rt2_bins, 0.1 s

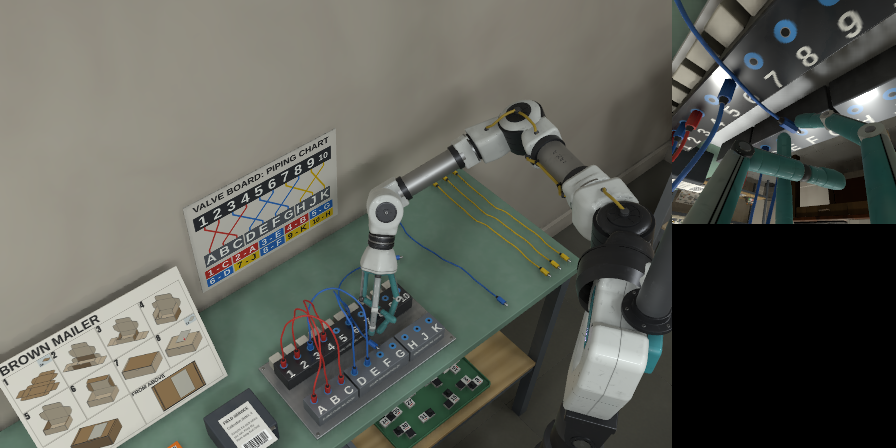R 481 -134 81, -8 54 -84, -96 20 22, 42, tips 0 54 154, 18 10 200, -7 4 199. Base. Camera 201 843 1565, 23 -63 -74, -94 -33 -2

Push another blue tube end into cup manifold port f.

0 128 128 128 128 128 128 189 128 128 128 128 128 128 125 130 129 128 128 128
